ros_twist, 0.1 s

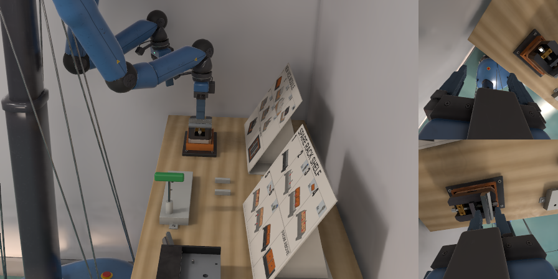R 443 120 999, 0 0 -100, 2 -100 0, 31. L 294 334 1051, 11 6 -99, 47 -88 0, 94. Base. Camera 499 -1695 1700, -1 92 -40, 100 3 4

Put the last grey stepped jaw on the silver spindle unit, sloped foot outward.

right_twist: {linear: {x: 0.030, y: -0.186, z: 0.027}, angular: {x: 0.00, y: 0.00, z: 0.67}}
right_gripper: {position: 0.036}
left_twist: {linear: {x: 0.000, y: 0.000, z: 0.000}, angular: {x: 0.00, y: 0.00, z: 0.00}}
left_gripper: {position: 0.094}
cmd_vel: {linear: {x: 0.000, y: 0.000}, angular: {z: 0.00}}
